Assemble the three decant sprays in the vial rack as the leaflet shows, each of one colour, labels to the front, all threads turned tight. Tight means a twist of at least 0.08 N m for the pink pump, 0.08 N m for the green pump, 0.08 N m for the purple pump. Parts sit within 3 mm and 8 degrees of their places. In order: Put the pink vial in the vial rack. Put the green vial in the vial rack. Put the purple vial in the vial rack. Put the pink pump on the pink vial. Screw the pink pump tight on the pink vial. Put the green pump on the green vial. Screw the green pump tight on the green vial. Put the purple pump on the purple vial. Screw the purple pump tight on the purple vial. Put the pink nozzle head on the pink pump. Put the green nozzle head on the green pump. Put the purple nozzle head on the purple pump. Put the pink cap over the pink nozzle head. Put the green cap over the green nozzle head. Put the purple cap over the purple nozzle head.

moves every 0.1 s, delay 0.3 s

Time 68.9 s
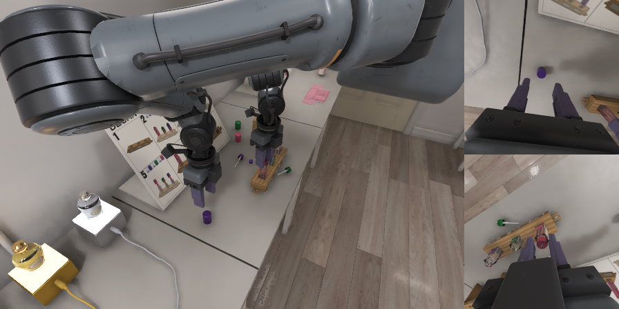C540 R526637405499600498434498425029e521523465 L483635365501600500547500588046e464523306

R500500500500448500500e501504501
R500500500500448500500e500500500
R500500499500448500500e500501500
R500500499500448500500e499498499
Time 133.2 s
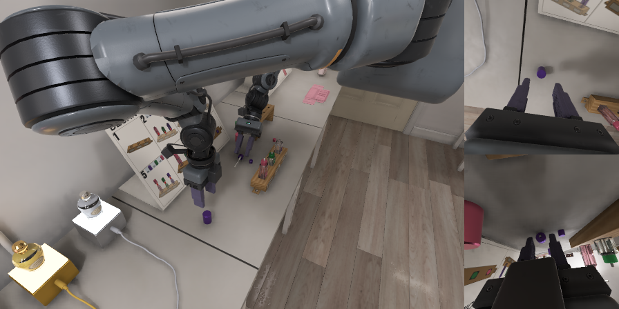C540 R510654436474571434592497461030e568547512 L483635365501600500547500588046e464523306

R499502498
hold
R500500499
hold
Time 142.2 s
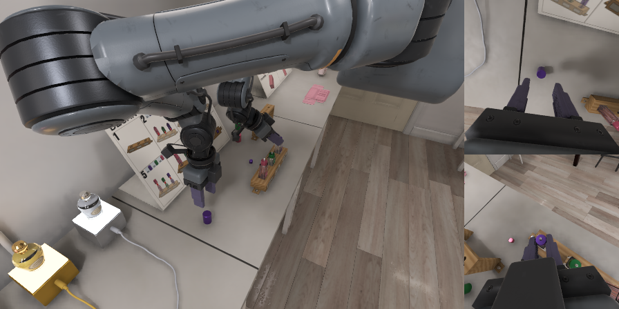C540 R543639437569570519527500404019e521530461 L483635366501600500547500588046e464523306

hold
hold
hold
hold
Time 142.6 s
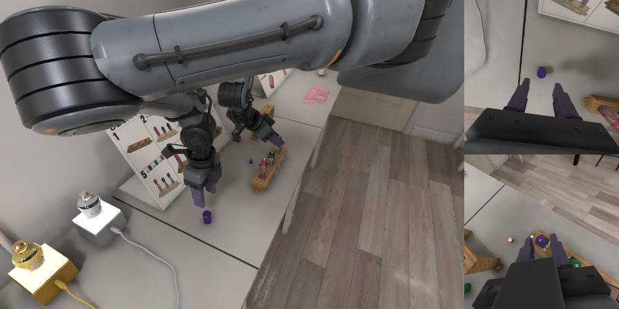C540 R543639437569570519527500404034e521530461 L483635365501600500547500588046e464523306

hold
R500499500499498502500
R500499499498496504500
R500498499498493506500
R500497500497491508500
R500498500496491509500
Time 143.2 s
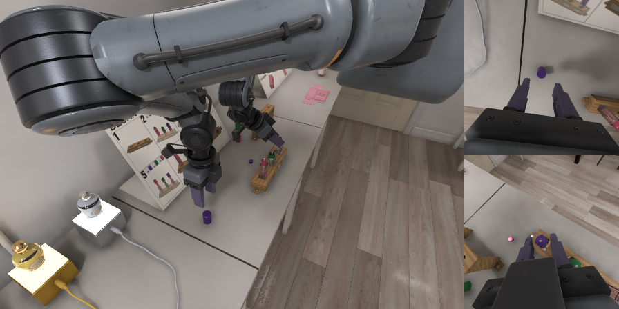C540 R543639437566572520529499404034e521530462 L483635365501600500547500588046e464523306

R501498500496491509500
R500498499495491509500e502494511
R500498500495490509500e505499516
R500498501495490509500
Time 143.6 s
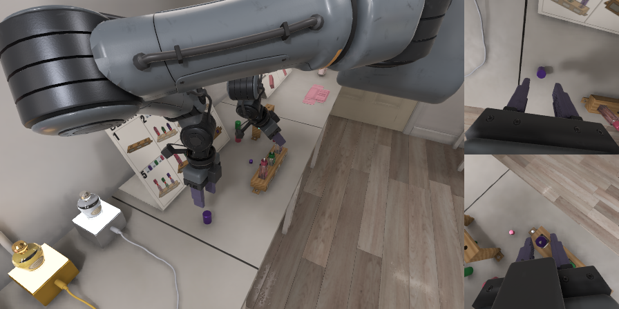C540 R543638437554581524541499409034e521525465 L483635366501600500547500588046e464523306

R500499500494491508500
R500499500494491508500
R500499500494490508500e506499515
R500499500494490508500e509505520
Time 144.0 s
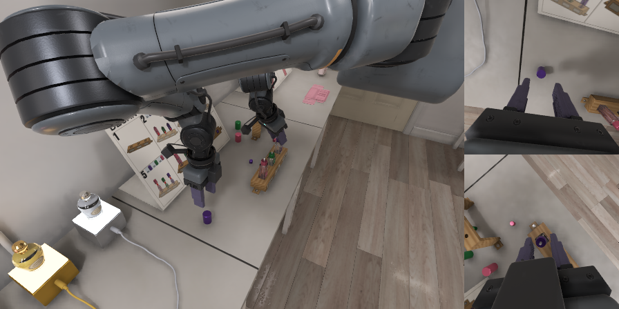C540 R543637437539589524554499416034e523523470 L483635366501600500547500588046e464523306

R501500500493491507500
R501500500493491507500e511504521
R500500500493491507500e514508524
R501500500493491507500
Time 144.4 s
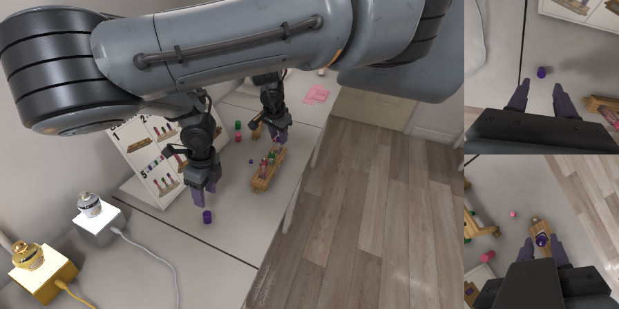C540 R543637437524595520566499425034e526522477 L483635365501600500547500588046e464523306

R501500500492490506500e517506525
R500500500492490506500e523512530
R500500500492491506500e526513530
R500501500493490505500e525511527
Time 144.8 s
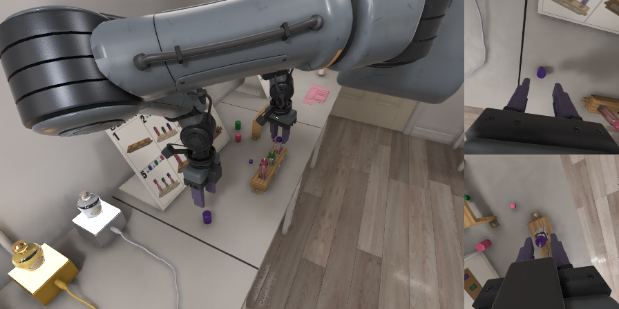C540 R544637437512599512577499436034e531524486 L483635365501600500547500588046e464523306

R500501500494488504500
R500501500496485502500
R500501501499484500500
R500501500500483500500
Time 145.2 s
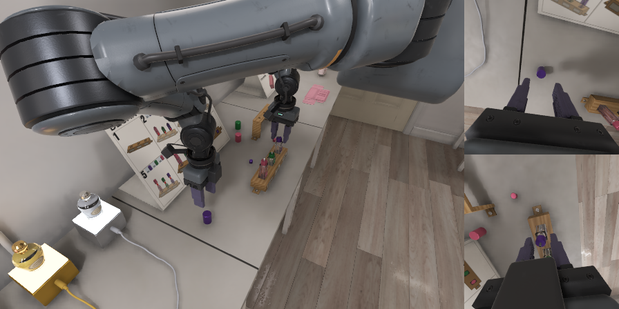C540 R544637437503600502586498449034e542529499 L483635366501600500547500588046e464523306

R500501500500482500500e504505503
R500501501500483500500e508510505
R500501501500483500500
R500501500500483500500
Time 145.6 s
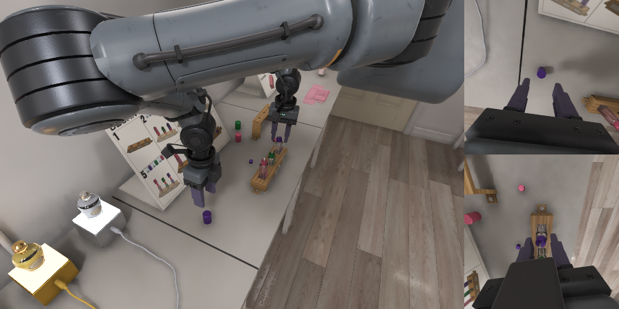C540 R544637437501600500596499472034e543528501 L483635365501600500547500588046e464523306

R500501499500483500500
R500501500500483500500
R500501500500482500500
R500502500500482500500e502503501
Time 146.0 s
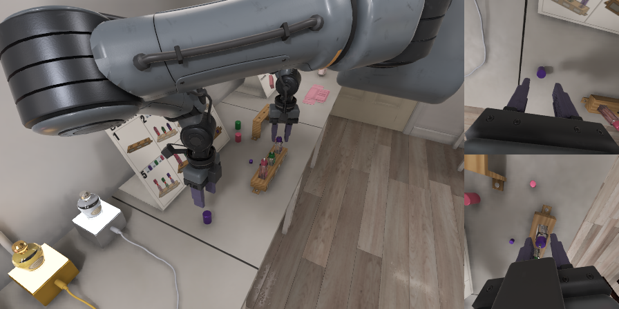C540 R544638437502600501600498499034e545530502 L483635365501600500547500588046e464523306

R500502500500484500500e507509504
R500502500500487500500
R500502500500491500500
R499501500500496500500
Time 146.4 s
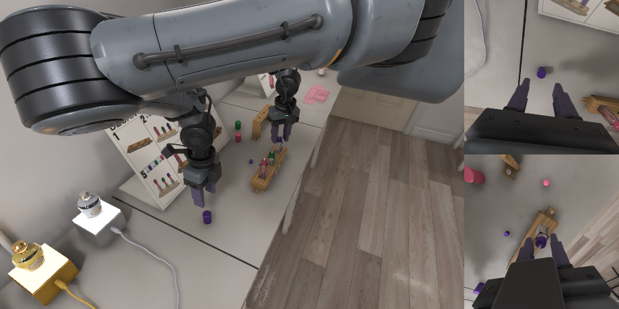C540 R544638437501600501597499526034e545530501 L483635365501600500547500588046e464523306

hold
hold
R500500500500500500497
hold
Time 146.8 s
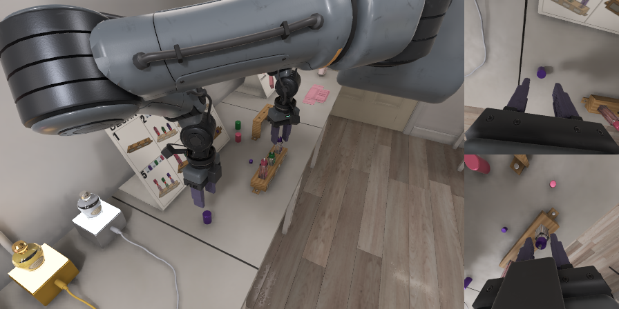C540 R544639437501600501593498536034e546532502 L483635365501600500547500588046e464523306

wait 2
R500500500500500500497
hold
R500500500500500500497
hold
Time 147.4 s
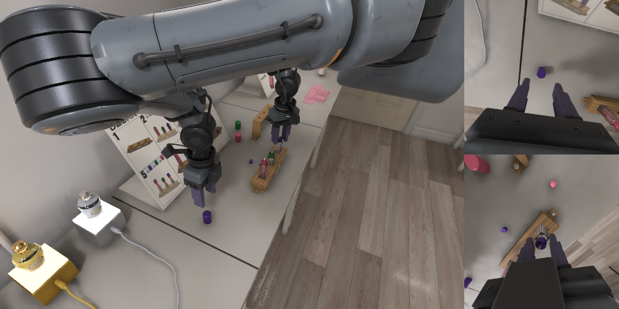C540 R544639437501600501593498536031e546532502 L483635365501600500547500588046e464523306

R500500500500500500497
hold
R500500500500500500497
hold
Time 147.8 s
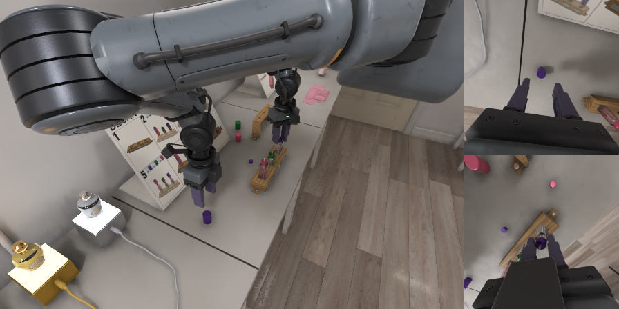C540 R544639437501600501593498536025e546532502 L483635365501600500547500588046e464523306

R500500500500500500497
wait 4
R500501500500504500500
R500501500500522500500
R500501500500541500500
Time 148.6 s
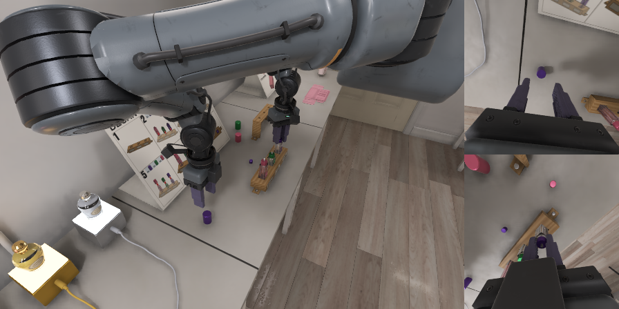C540 R544639437501600501593498536019e546532502 L483635365501600500547500588046e464523306

R500502500500549500500
R500502500500551500500
R500501500500551500500
R500501499500551500500
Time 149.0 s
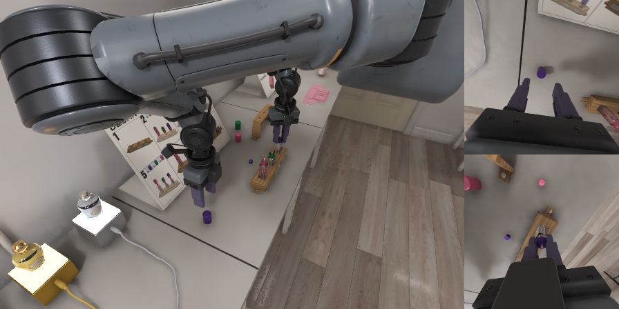C540 R544639437502600501600498505019e547534503 L483635366501600500547500588046e464523306

R500501499500551500500
R500501499500551500500e506508502
R500501499500551500500
R500501499500551500500
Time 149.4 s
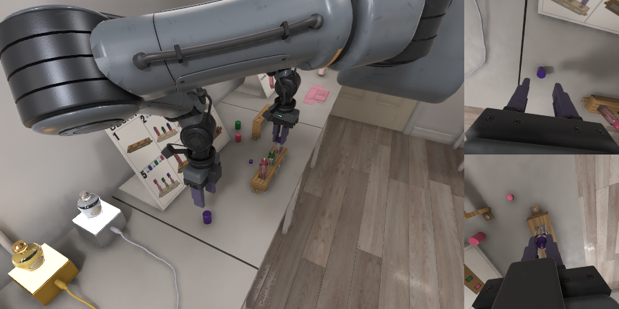C540 R544639437502600499575498433019e551539504 L483635366501600500547500588046e464523306

R500501499500551500500
R500501499500551500500
R500501499500551500500e506507502
R500501499500550500500e498497501
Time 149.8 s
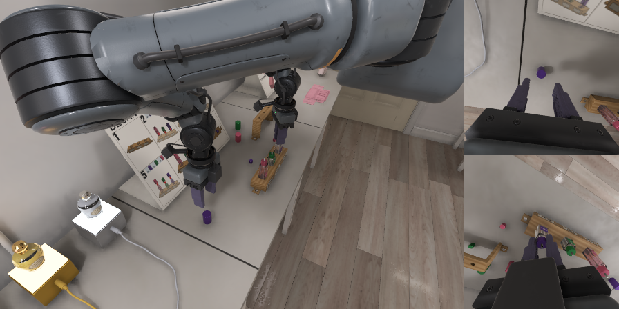C540 R543639437501600499506499400019e554543505 L483635366501600500547500588046e464523306

R500501499500551500500e497497500
R500501499500551500500
R501501499500551501500e501501501
R501501500500551501500e498496501
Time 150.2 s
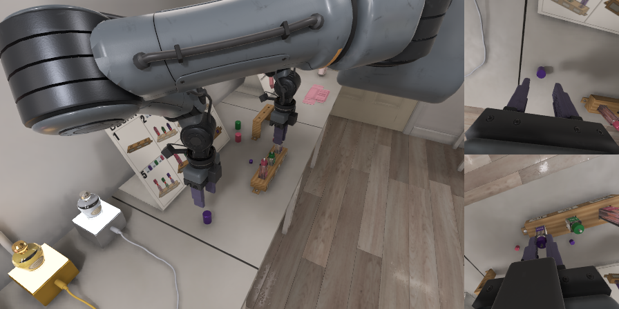C540 R543639438500600499434499425019e556545505 L483635366501600500547500588046e464523306

R500501500499551500500
R500501499499550500500e503502501
R500501499500550500500e496497499
R500501500500551500500
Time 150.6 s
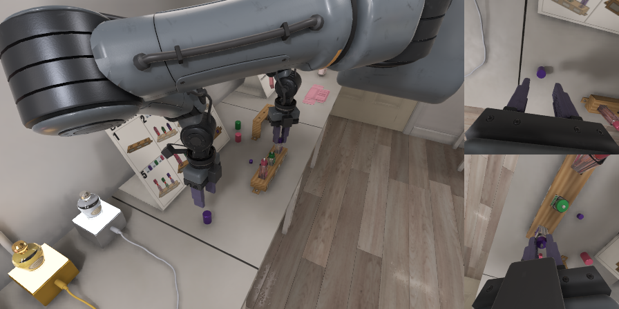C540 R543639438498600500400498493019e556544506 L483635366501600500547500588046e464523306

R500500500500551500500e504505500
R500500500500551500500e497497499
R500500499500551500500e497497500
R500500499499547500500
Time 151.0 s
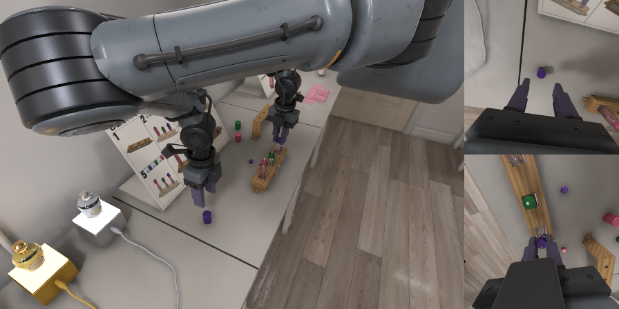C540 R544639438498600501424498565019e556545506 L483635365501600500547500588046e464523306

R500500499499529500500
hold
R499500500500501500500
hold
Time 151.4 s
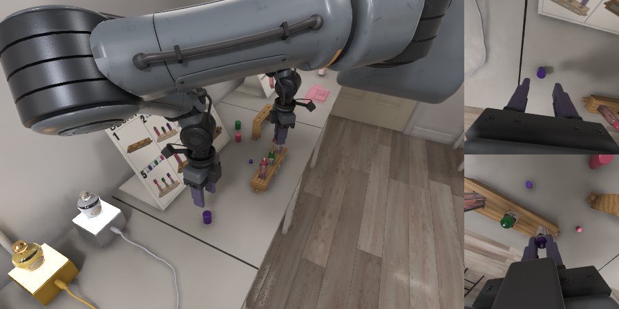C540 R544639438499600502489498599020e557546506 L483635366501600500547500588046e464523306

R500500500500500500510
hold
hold
hold
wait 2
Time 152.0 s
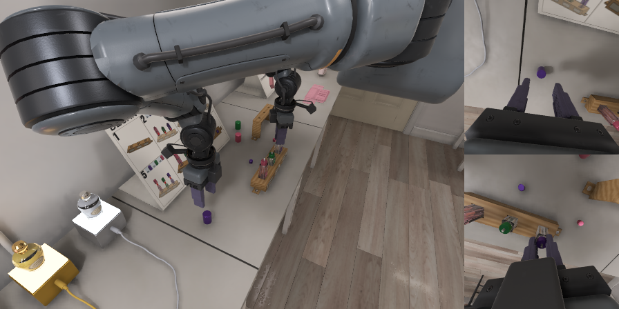C540 R544639438499600502498498600019e557546506 L483635365501600500547500588046e464523306

hold
hold
R500500500500478500500e495494499
R500500499500456500500
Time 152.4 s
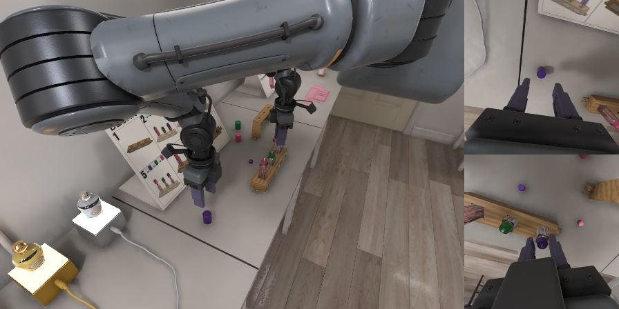C540 R544639438499600502498498600029e557546506 L483635365501600500547500588046e464523306

R499500500500449500500
R500500500500449500500e492490499
R500500500500448500500
R499500499500448500500
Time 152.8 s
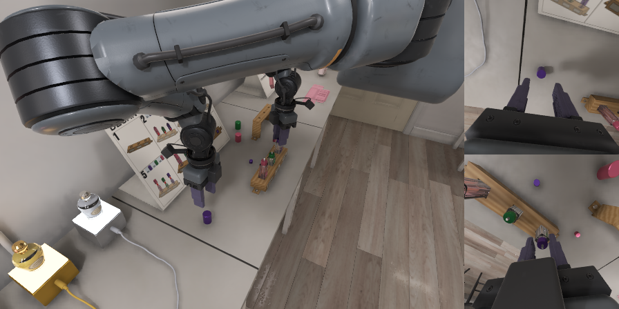C540 R544639438499600502456498590029e556544505 L483635365501600500547500588046e464523306

R500500500500448500500e492490497
R500500500500448500500
R500500500500449500500
R500500500500449500500e491489496
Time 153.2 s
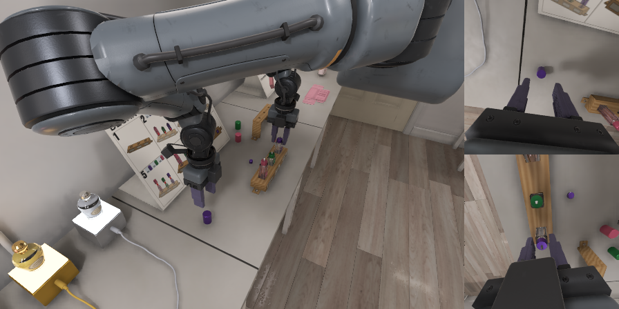C540 R543639438498600500405498532029e552540505 L483635365501600500547500588046e464523306

R500500500500448500500
R500500500500448500500
R501500500500449500500
R500500500500449500500e496495498
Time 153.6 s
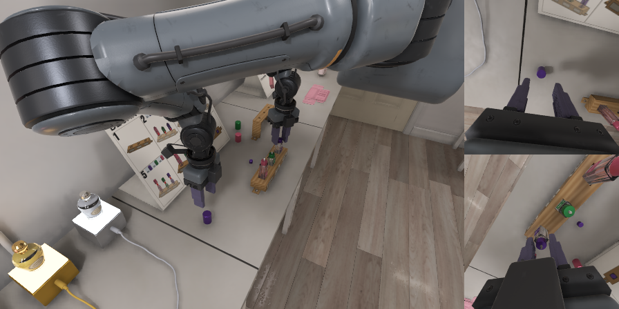C540 R543639438498600499411498455029e549536503 L483635365501600500547500588046e464523306

R499500500500448500500e499499499
R500500500500448500500
R500499500500448500500e501500501
R500499500500448500500
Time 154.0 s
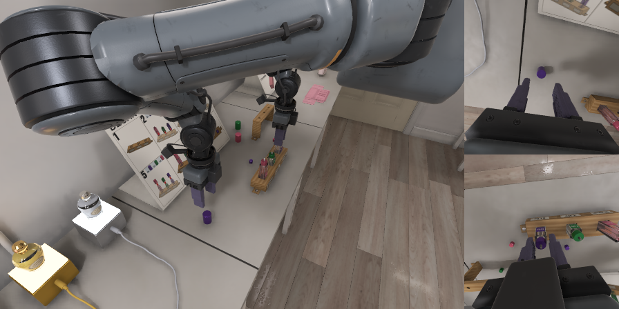C540 R543640437500600498469498405029e546532502 L483635365501600500547500588046e464523306

R500501500500449500500e498498499
R499501500500449500500e502503502
R500500500500448500500
R501500500500448500500e500499502
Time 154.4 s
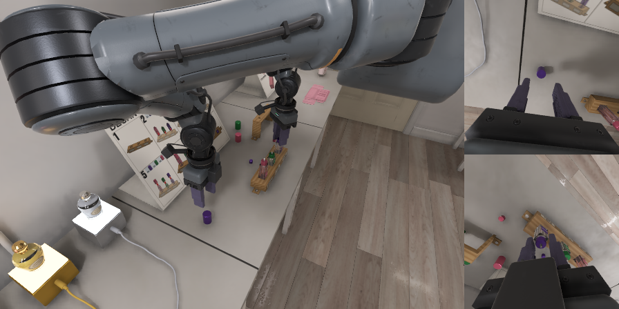C540 R544639437501600499546498411029e545532501 L483635366501600500547500588046e464523306

R500500500500449500500e502502502
R501500501500449500500
R500500501500448500500e501500501
R499500500500448500500
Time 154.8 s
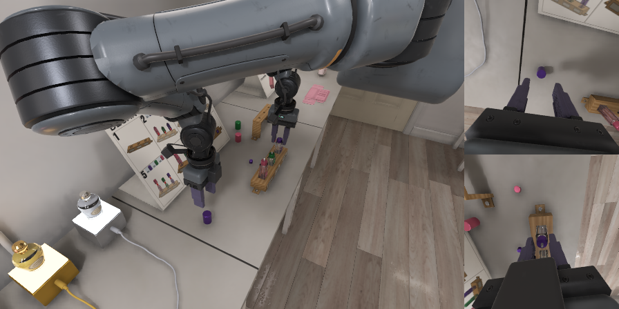C540 R544640437502600500596498471029e545532501 L483635365501600500547500588046e464523306

R501500500500448500500
R500499501500452500500
R500500500500471500500
R500500500500490500500
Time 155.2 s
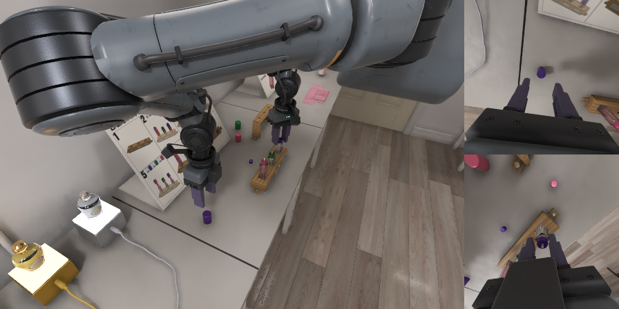C540 R544640437501600501588498547029e545532502 L483635365501600500547500588046e464523306

hold
hold
R500500500500500500496
hold
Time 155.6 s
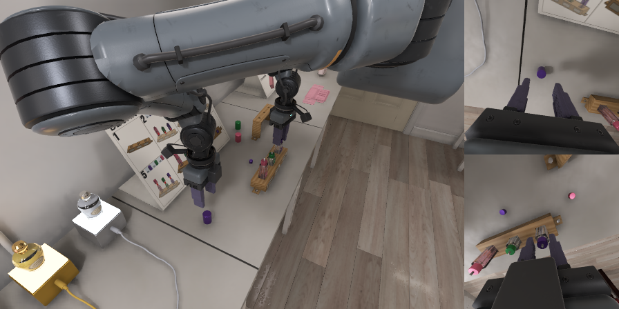C540 R544639438500600502565498576029e543529500 L483635365501600500547500588046e464523306

R500500500500500500496
hold
R500500500500501500496
hold
R500500500500500500496
hold
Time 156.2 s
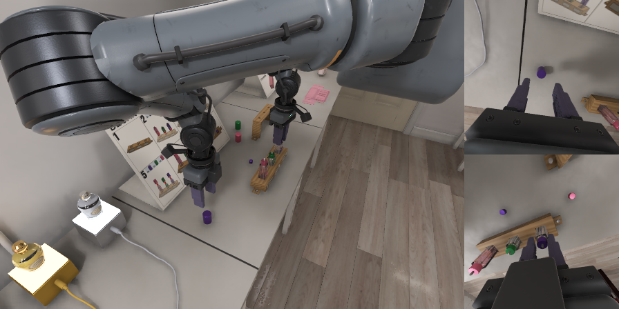C540 R544639438500600502565498576025e543529500 L483635365501600500547500588046e464523306

hold
R500500500500500500496
hold
R500500500500500500496
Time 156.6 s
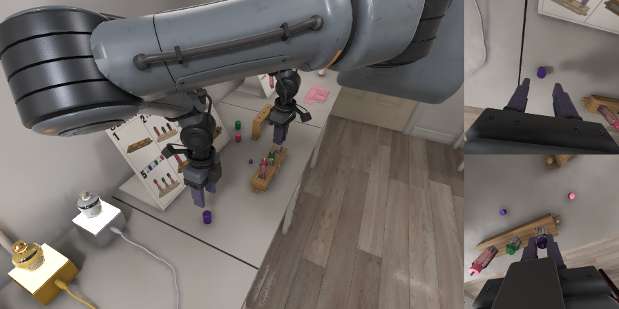C540 R544639438500600502566498576021e543529500 L483635365501600500547500588046e464523306

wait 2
R500500500500500500496
hold
R500500500500500500496
R500500500500500500505
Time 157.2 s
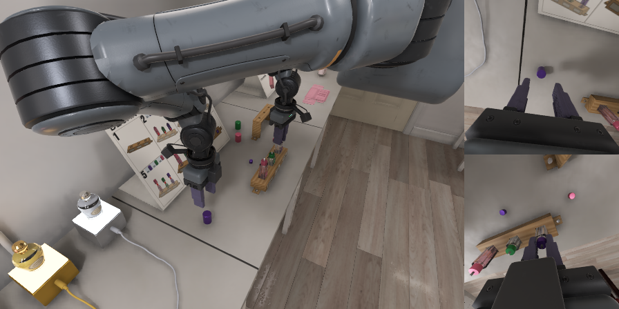C540 R544639438500600502566498576019e543529500 L483635365501600500547500588046e464523306

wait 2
R500500500500522500500
R500500500500544500500
R500500500500551500500
R500501500500551500500
R500501500500552500500
R500501499500552500500
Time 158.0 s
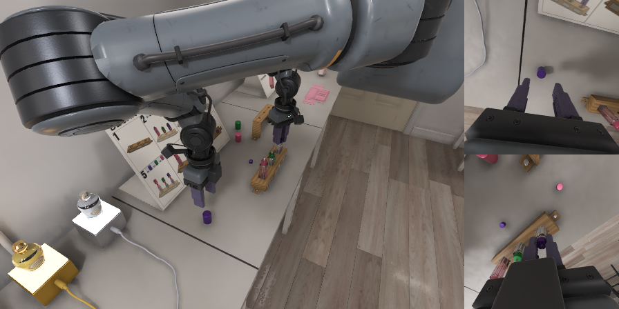C540 R544639438501600501591498541019e545531501 L483635365501600500547500588046e464523306

R500501499500551500500
R500501499499551500500
R500501499500552500500
R500501500500552500500e506508501
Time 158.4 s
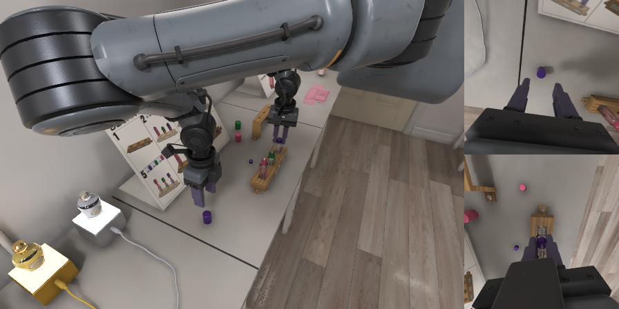C540 R544640437502600500593498464019e549536503 L483635366501600500547500588046e464523306

R500501499500552500500
R500501500500551500500
R500501499500551500500
R500501499500552500500
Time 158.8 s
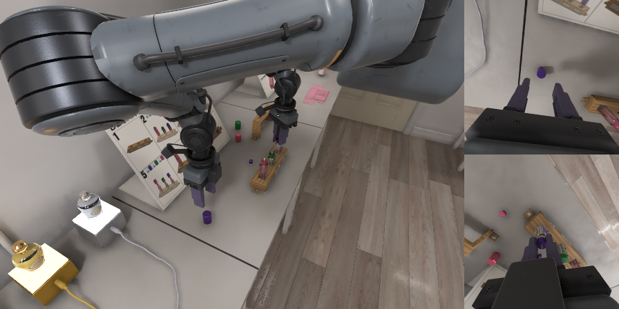C540 R543640437501600499540498408019e553541505 L483635365501600500547500588046e464523306

R500501499500552500500
R500501499500552500500e500500500
R500501499500552501500e497495501
R499501500500551501500
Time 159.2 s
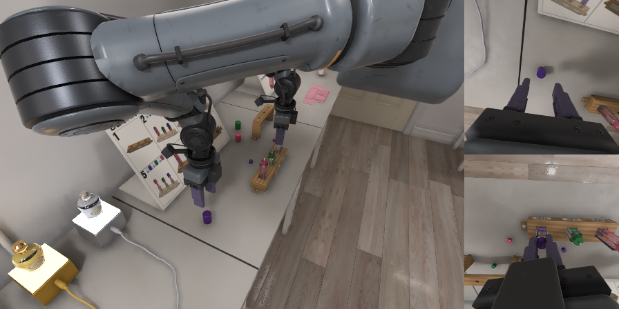C540 R543640438500600498463499407019e556545505 L483635366501600500547500588046e464523306

R500501500500551500500e504504501
R500501500500552500500e498497500
R500501500500552500500
R500501500500552500500e504505501
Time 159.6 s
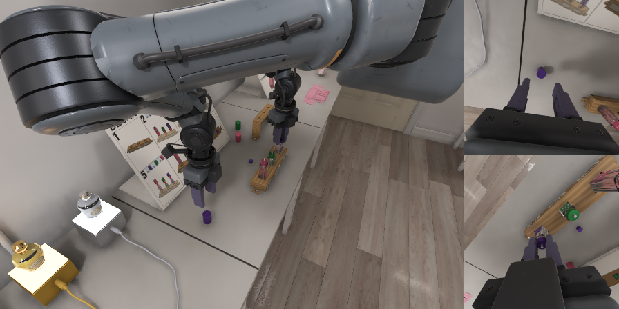C540 R543640438498600499408498461019e557546506 L483635366501600500547500588046e464523306

R500501499500552500500e498499500
R500501499500551500500e497497501
R499501499499551500500
R499501499499552500500e501500501
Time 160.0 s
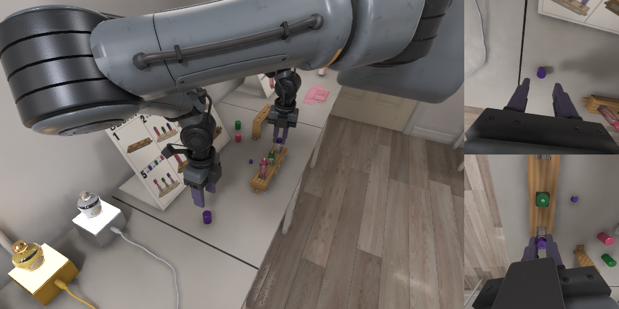C540 R544640438498600501408498539019e558546506 L483635365501600500547500588046e464523306

R500501499500552500500e496496499
R500501499500548500500
R500501499500530500500
hold
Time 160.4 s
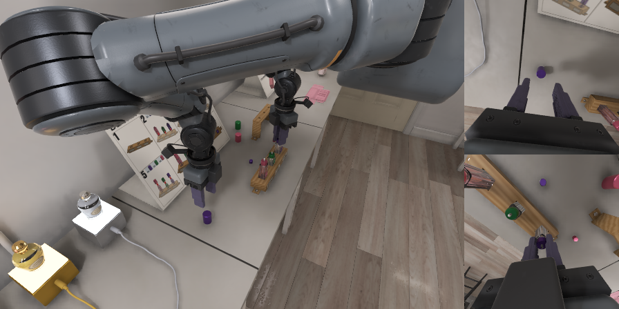C540 R544640438499600502462498593019e557546506 L483635366501600500547500588046e464523306

hold
R500501499499500500500
hold
hold
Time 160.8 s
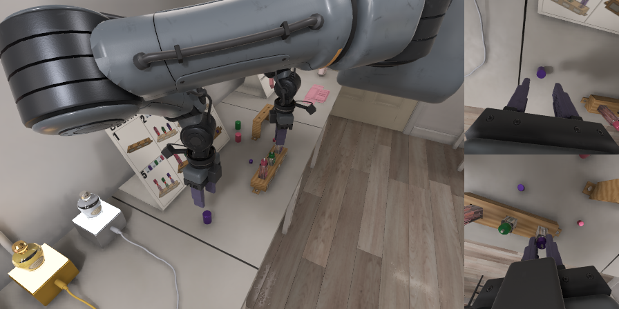C540 R544640438500600502498498600019e557547505 L483635366501600500547500588046e464523306

R500501499500499500514
R500501499500499500511
hold
hold
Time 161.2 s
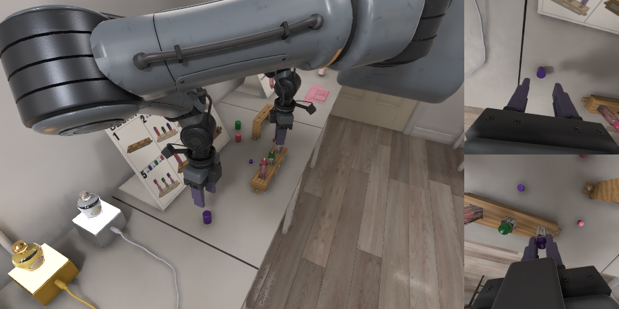C540 R544640438500600502498498600019e558547506 L483635366501600500547500588046e464523306

hold
hold
hold
hold
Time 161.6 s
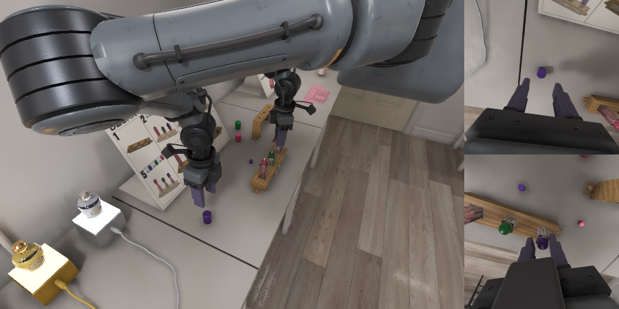C540 R544640438500600502498498600030e557547505 L483635365501600500547500588046e464523306

R500500500500477500500e495494500
R500500500500454500500
R500500501500447500500
R500500500500447500500e492490499
R500500500500446500500
R500500500500446500500
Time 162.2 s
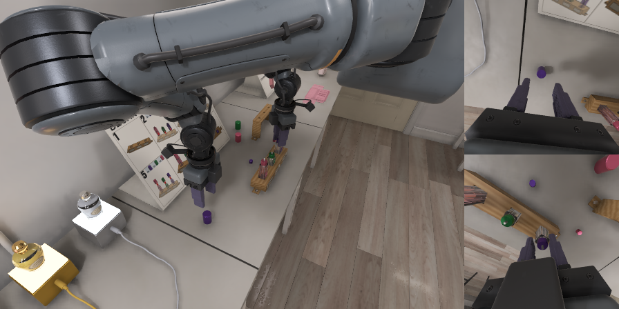C540 R544640438499600502464498593030e556545505 L483635365501600500547500588046e464523306

R500500500500447500500e492489499
R500500500500446500500
R500499500500446500500
R500499500500446500500e490488495
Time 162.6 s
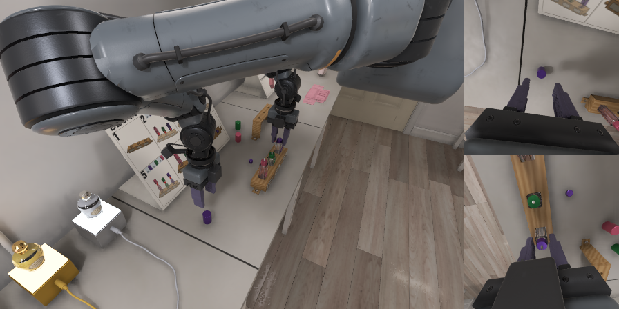C540 R544640438498600500407498537030e553541505 L483635365501600500547500588046e464523306

R500500500500446500500
R499500500500446500500
R500500500500447500500
R500500500500447500500e499499499
